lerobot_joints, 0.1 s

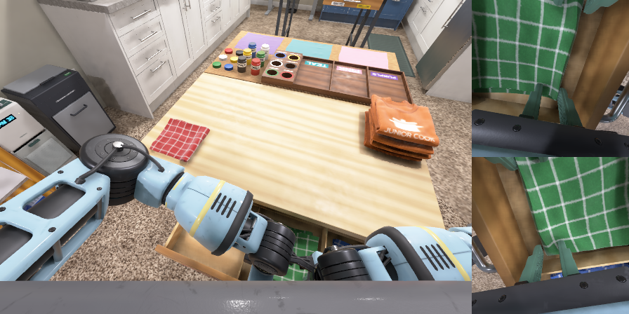R joints 82 49 -106 141 42 -82 28, 224 -179 693, -4 1 -100, 94 -35 -4, 26. L joints 102 -3 -114 106 68 -74 5, 268 -63 693, -4 2 -100, -94 35 4, 26. Torso joints 378. Base. Head 0 53. Camera 199 0 1272, 61 0 -80, 0 -100 0
{"right_j1.pos": 82.2, "right_j2.pos": 49.0, "right_j3.pos": -106.0, "right_j4.pos": 140.5, "right_j5.pos": 42.5, "right_j6.pos": -82.3, "right_j7.pos": 28.4, "right_grip.pos": 24, "left_j1.pos": 101.6, "left_j2.pos": -2.9, "left_j3.pos": -114.1, "left_j4.pos": 106.1, "left_j5.pos": 68.3, "left_j6.pos": -73.7, "left_j7.pos": 5.0, "left_grip.pos": 24, "t1.pos": 378.3, "forward.pos": 0.0, "left.pos": 0.0, "turn_left.pos": 0.0, "pan.pos": 0.0, "tilt.pos": 52.8}

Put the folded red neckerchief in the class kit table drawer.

{"right_j1.pos": 85.6, "right_j2.pos": 50.2, "right_j3.pos": -106.0, "right_j4.pos": 142.1, "right_j5.pos": 47.5, "right_j6.pos": -81.2, "right_j7.pos": 27.8, "right_grip.pos": 24, "left_j1.pos": 102.9, "left_j2.pos": -2.7, "left_j3.pos": -111.8, "left_j4.pos": 106.0, "left_j5.pos": 73.1, "left_j6.pos": -75.2, "left_j7.pos": 2.8, "left_grip.pos": 24, "t1.pos": 376.6, "forward.pos": 0.0, "left.pos": 0.1, "turn_left.pos": 0.0, "pan.pos": 0.0, "tilt.pos": 52.8}
